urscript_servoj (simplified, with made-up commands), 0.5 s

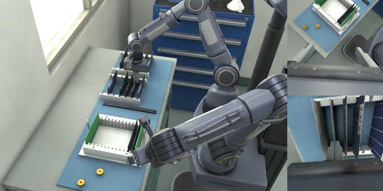R joints 3 32 6 97 -29 56 -70, 482 -225 79, 0 0 -100, 100 -1 0, 0. L joints 24 -15 -11 106 13 76 -93, 310 351 272, 33 -42 -85, -79 -61 0, 110. Torso joints 532. Base. Camera 197 908 1058, 16 -72 -68, -98 -22 0
right: servoj([0.0535, 0.5547, 0.1026, 1.6928, -0.4979, 0.9700, -1.2288])
right: rq_move(255)
left: servoj([0.4218, -0.2616, -0.1980, 1.8586, 0.2344, 1.3326, -1.6194])
left: rq_move(0)
set_torso([0.532])
set_base([0.000, 0.000, 0.0000])

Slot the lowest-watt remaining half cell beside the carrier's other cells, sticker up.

right: servoj([-0.0243, 0.4493, 0.1497, 1.6125, -0.4427, 1.1788, -1.2112])
set_base([0.000, 0.000, 0.0003])
